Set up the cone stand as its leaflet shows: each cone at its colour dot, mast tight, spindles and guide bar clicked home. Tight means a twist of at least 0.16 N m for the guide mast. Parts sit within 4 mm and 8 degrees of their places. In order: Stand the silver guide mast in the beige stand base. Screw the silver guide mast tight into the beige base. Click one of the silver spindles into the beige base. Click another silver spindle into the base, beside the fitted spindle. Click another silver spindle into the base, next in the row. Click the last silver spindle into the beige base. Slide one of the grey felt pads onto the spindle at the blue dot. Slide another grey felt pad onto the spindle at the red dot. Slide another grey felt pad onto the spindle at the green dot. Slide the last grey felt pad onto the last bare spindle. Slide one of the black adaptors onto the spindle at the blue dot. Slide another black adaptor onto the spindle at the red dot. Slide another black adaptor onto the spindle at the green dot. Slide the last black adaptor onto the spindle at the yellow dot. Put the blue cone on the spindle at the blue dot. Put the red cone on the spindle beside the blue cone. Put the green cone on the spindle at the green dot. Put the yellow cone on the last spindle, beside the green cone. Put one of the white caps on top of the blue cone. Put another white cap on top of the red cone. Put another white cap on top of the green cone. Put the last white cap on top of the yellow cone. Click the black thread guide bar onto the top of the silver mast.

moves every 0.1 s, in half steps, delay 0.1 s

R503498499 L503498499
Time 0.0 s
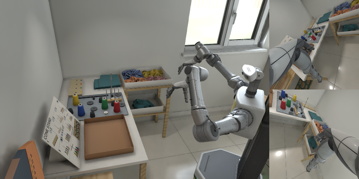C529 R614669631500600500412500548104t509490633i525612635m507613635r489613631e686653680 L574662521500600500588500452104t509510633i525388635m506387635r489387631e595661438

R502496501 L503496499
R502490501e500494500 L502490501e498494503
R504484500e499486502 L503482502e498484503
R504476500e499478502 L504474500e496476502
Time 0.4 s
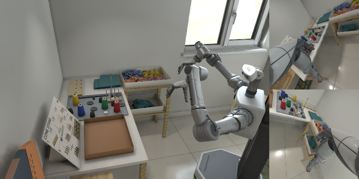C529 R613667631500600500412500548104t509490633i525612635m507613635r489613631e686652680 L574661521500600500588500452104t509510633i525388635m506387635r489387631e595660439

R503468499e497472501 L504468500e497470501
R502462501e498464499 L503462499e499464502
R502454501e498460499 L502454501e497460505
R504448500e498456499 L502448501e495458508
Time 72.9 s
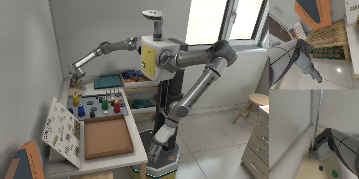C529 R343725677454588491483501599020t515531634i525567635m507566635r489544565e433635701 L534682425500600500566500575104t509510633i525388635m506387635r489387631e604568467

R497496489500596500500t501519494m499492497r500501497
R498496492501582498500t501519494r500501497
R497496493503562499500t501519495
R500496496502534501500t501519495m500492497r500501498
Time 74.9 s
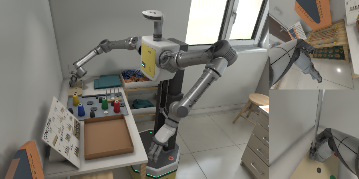C529 R343725677460589477450500587033t515526634i526575636m506575635r489545566e433631703 L535682425500600500566500575104t509510633i525388635m506387635r489387631e605568467

R499498506497422501500r500498504
R499498506497438501500r500499503
R496492507498466503500
hold
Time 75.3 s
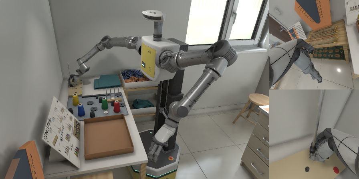C529 R343725677478589460413501550032t515527634i526574636m507575635r489543571e436624709 L535682425500600500566500575104t509510633i525388635m506387635r489387631e605568467

hold
hold
Rt500502500i500497500m500498500
Rt501505500i500494500m500495500
Ri500494500
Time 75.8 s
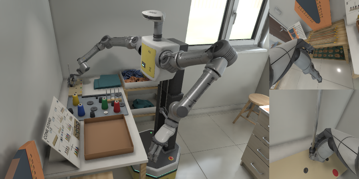C529 R343725678477588459412500548031t515527634i526574636m507574635r489544571e436623709 L535682425500600500566500575104t509510633i525388635m506387635r489387631e604568467

R502498501500502500500t500499500i500494500m500495500
R502498501t500499500i500494500m500495500
R503500499500502500500i500494500m500495500
R504500498500508500500i500499499m500495500
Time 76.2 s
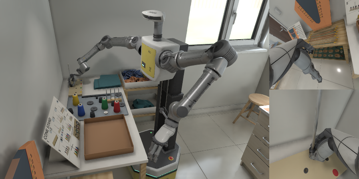C529 R342725678477588459413500549024t515527634i526567636m507568635r489544571e436623710 L535682425500600500566500575104t509510633i525388635m506387635r489387631e604568467

R506500499500516500500t500503500i499496499m500499500
R507500497500534500500t501510498i499493498m499497498r500500499
R508500495500556500500t502517496i498490497m499494497r500500497
R507498493500578500500t502519495i498487496m499491496
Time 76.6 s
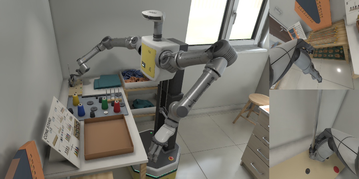C529 R343725678474588461418501557022t515528635i526566636m507566636r489544571e438626711 L534682425500600500566500575104t509510633i525388635m506387635r489387631e605568467

R505498492502592501500t501518495r500500497
R505498489502598501500t501519495i497486496m500492497r500500497
R503498488502600501500t501519494i497487496r500500497
R500498488501600498500t501519494r500501497
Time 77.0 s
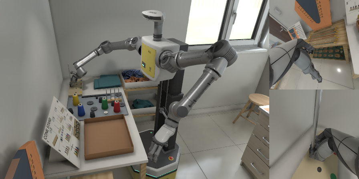C529 R343725677455588487474501597019t515530634i527565636m506565635r489544567e433635701 L535682425500600500566500575104t509510633i525388635m506387635r489387631e605568467

R497498489501596498500t501520494r500501497
R497500489502580501500t501520494r500501497
R496500491502560501500t501519494r500501497
R499498494500534500500t501519495
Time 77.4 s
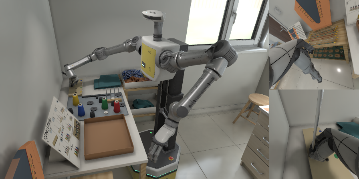C529 R344725676457588519541501591019t515530634i526565636m507565635r489545563e424643676 L535682425500600500566500575104t509510633i525388635m506387635r489387631e604568467

R499498497500512500500t501518495r500501498
Rt501518495i497486495r500501499
Rt501518495r500501499
R502498501500500500500t500518495
